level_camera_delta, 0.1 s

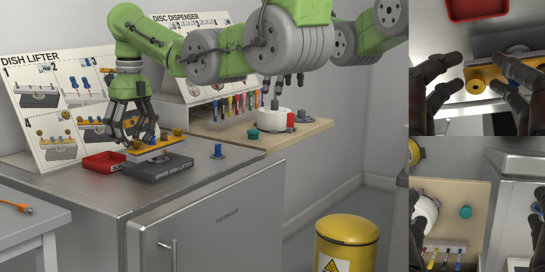R 216 250 1422, 0 100 0, -53 0 -85, 126, tips 18 -74 147, 18 74 147, -18 74 147, -18 -74 147. L -163 327 1166, 0 100 0, 74 0 67, 32, tips 18 24 147, 18 -24 147, -18 -24 147, -18 25 146. Base. Camera 422, 0 27 96, 100 -1 0

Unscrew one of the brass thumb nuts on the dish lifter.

R500500500500500500500 L500500500500500500490t500494500i500505500m500505500r500495500 B500500500
